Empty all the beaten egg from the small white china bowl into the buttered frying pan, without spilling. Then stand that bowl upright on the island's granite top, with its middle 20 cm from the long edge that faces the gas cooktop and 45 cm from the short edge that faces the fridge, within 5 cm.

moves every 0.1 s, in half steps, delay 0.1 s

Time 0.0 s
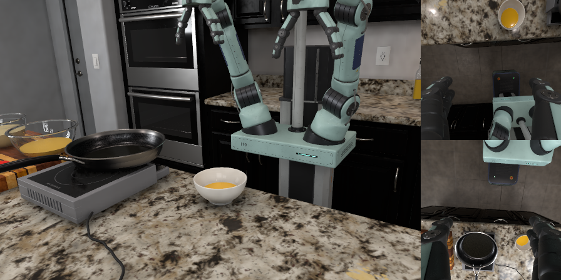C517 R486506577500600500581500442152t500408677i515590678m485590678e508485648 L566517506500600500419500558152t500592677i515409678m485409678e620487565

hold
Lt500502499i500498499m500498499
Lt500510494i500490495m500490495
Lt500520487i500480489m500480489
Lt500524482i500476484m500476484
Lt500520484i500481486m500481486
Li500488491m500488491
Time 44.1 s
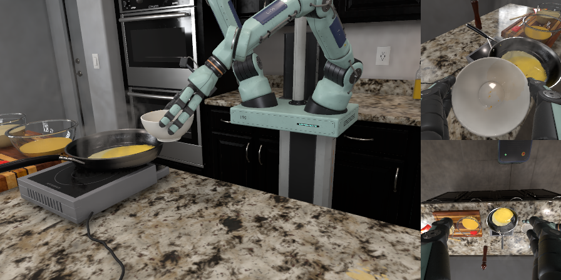C517 R446466599484597482575500434152t500408677i515590678m485590678e502451669 L466557486428568488483500599142t500582679i515417679m485418679e582480547

L548504455500494500500
L549506450500492500500
L551508452500492500500
L551512452500494500500
L551514452500494500500
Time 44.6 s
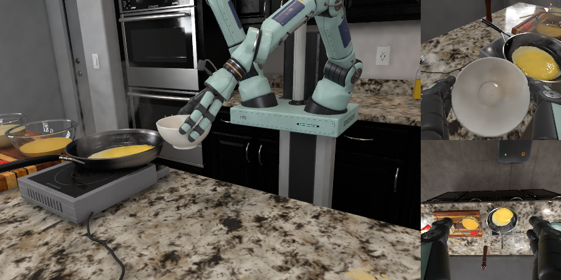C517 R446466599484597482575500434152t500408677i515590678m485590678e502451669 L479559473429568483477500597142t500582679i515417679m485418679e589480542

L552518450500492500500
L552520450500492500500
L551520452500492500500
L549522450500492500500
L551524452500494500500
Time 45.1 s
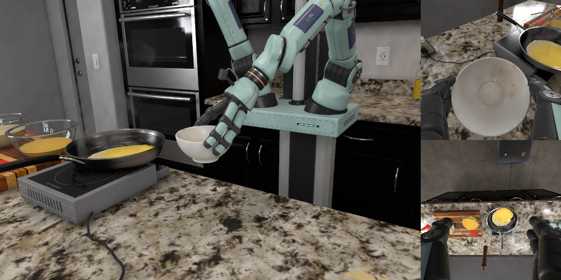C517 R446466599484597482575500434152t500408677i515590678m485590678e502451669 L493564460430568479470499596142t500582679i515417679m485418679e596483536

L549526453499494499500
L549528453500492500500
L546530456499492501500
L544530456499494501500
L541530459500494500500
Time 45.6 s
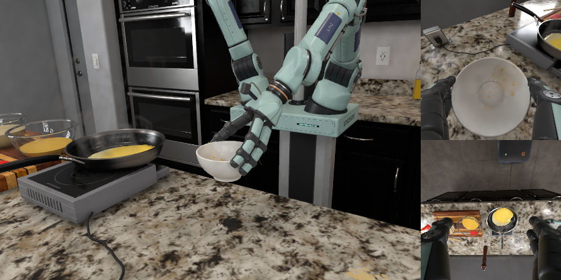C517 R446466599484597482575500434152t500408677i515590678m485590678e502451669 L506572447432568474464500593142t500582679i515417679m485418679e602488530

L541532459500494500500
L536530463500494500500
L535530467500494500500
L532530470
L529530472500496500500
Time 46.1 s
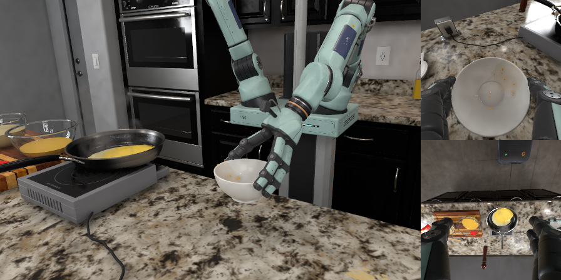C517 R446466599484597482575500434152t500408677i515590678m485590678e502451669 L516581436433568471459499591142t500582679i515417679m485418679e606495524

L526528475499496499500
L522526479499496501500
L522524482499496501500
L517522486
L512520489500498500500
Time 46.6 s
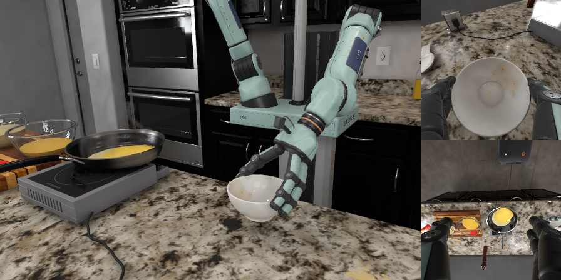C517 R446466599484597482575500434152t500408677i515590678m485590678e502451669 L523589429434568468456500590142t500582679i515417679m485418679e609501520

L507520493
L503518497
L503516500
L501510501
L501508501
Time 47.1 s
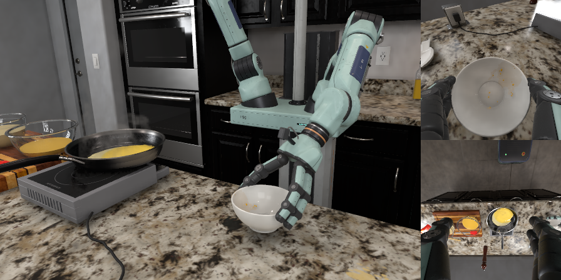C517 R446466599484597482575500434152t500408677i515590678m485590678e502451669 L525595428434568468456500590142t500582679i515417679m485418679e610505518

L499504501
L500502503
hold
L501498501
hold
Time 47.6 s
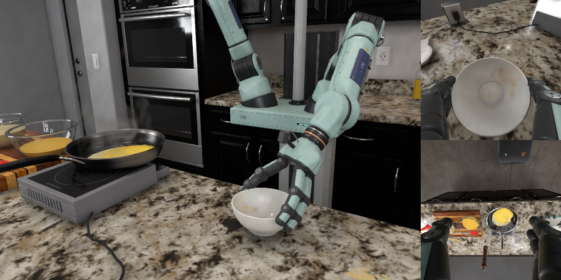C517 R446466599484597482575500434152t500408677i515590678m485590678e502451669 L525596428434568468456500590142t500582679i515417679m485418679e610506517

hold
hold
L500500500
L500504500
L503506500
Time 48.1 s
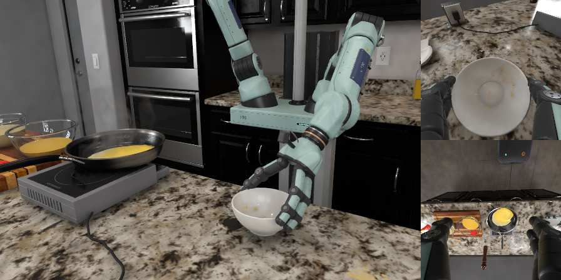C517 R446466599484597482575500434152t500408677i515590678m485590678e502451669 L525596428434568468456500590142t500582679i515417679m485418679e610506517

L503504500
L501504501
L499504501
hold
L501502501
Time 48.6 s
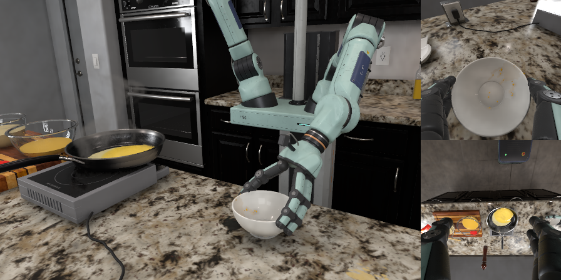C517 R446466599484597482575500434152t500408677i515590678m485590678e502451669 L525598428434568468456500590142t500582679i515417679m485418679e610507517

L501502501
hold
L500500500i500522504
L500502500
hold
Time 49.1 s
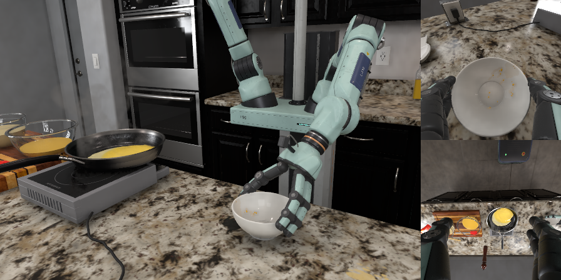C517 R446466599484597482575500434152t500408677i515590678m485590678e502451669 L525599428434568468456500590142t500582679i515417679m485418679e610508516

L501502501
L501504501
L500498500
hold
hold
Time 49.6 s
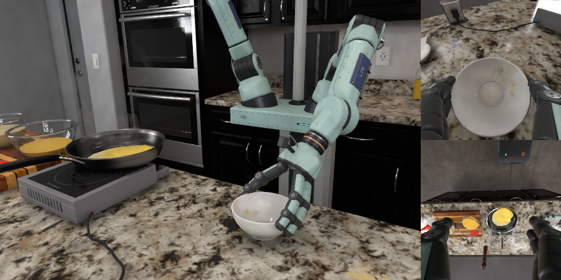C517 R446466599484597482575500434152t500408677i515590678m485590678e502451669 L525599428434568467456500590142t500582679i515417679m485418679e610508516

hold
hold
hold
L500500500t500484503i500514503m500513503
Lt500496501i500503501m500503501
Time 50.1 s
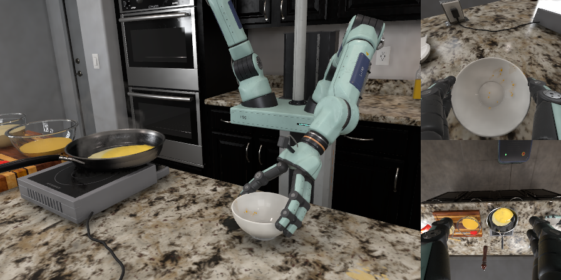C517 R446466599484597482575500434152t500408677i515590678m485590678e502451669 L525599428434568468456500590142t500582679i515417679m485418679e610508517

Lt500501500i500499500m500499500
hold
Lt500500501i500500501m500500501
L503500500t500500501i500500501m500499501
Lt500502501i500497500m500497500
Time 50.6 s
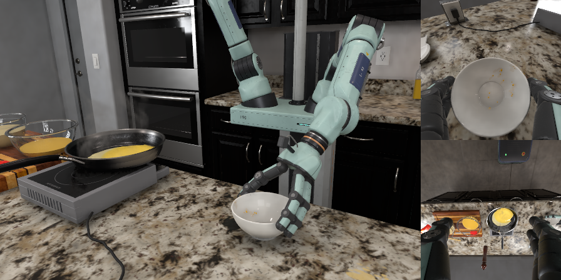C517 R446466599484597482575500434152t500408677i515590678m485590678e502451669 L525599428434568468456500590147t500585678i515415679m485415679e610508516

Lt500506499i500494498m500494498
L500500500t500507498i500494498m500494498
Lt500507497m500496498
Lt500504498m500498499
Lt500505497i500495497m500496497
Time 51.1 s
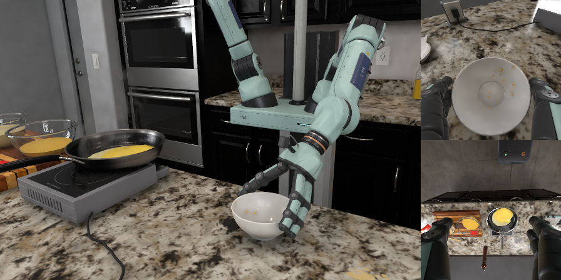C517 R446466599484597482575500434152t500408677i515590678m485590678e502451669 L525599428434568468456500590152t500593676i515409678m485409678e611508516

Lt500507496i500492496m500492496
Lt500506496i500493496
hold
hold
Lm500499499
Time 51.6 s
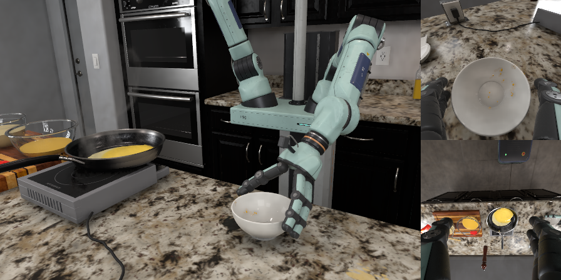C517 R446466599484597482575500434152t500408677i515590678m485590678e502451669 L525599428434568468456500590152t500600672i515402674m485402674e611508516

hold
hold
hold
Lt500502499i500498498m500498498
Lt500505496i500494496m500494496
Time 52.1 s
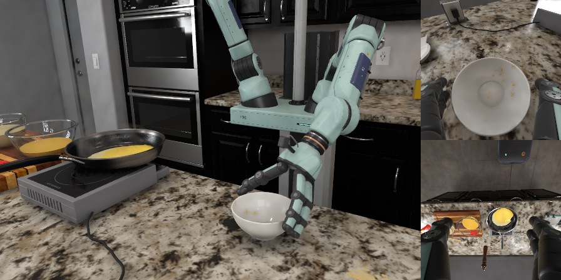C517 R446466599484597482575500434152t500408677i515590678m485590678e502451669 L525599428434568468456500590152t500601671i515401673m485401673e611508516

Lt500507495i500492495m500493495
Li500494496m500494496
hold
hold
hold
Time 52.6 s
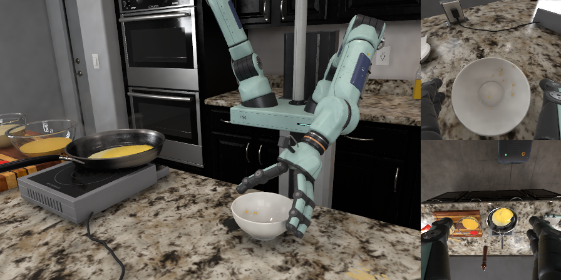C517 R446466599484597482575500434152t500408677i515590678m485590678e502451669 L525599428434568468456500590152t500608666i515394668m485394668e611508516

hold
L504496502
L507490504
L511482506
L517476509
